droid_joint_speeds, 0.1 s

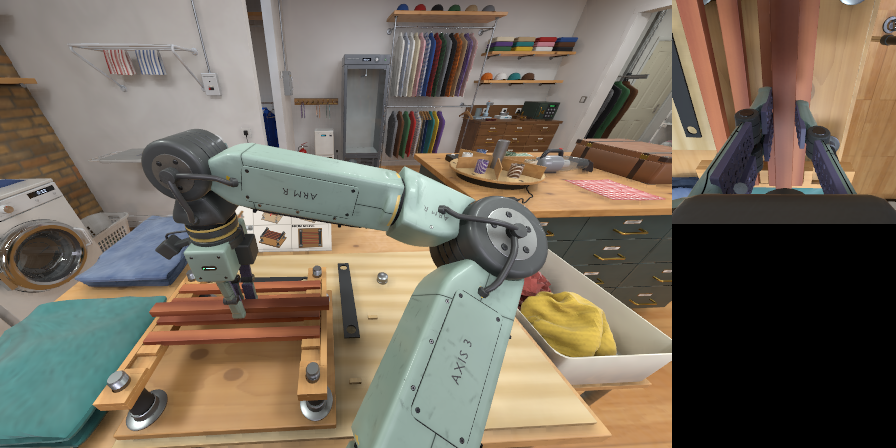R joints 63 115 -58 122 -52 101 -4, 544 49 187, 1 -1 -100, -96 27 -1, 19. Torso joints 618. Base. Camera 241 -28 510, 81 -26 -52, -31 -95 0

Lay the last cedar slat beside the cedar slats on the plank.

[-0.16, -0.08, 0.05, 0.45, 0.03, -0.20, 0.53, 1.00, -0.001, 0.000, 0.000, 0.00]
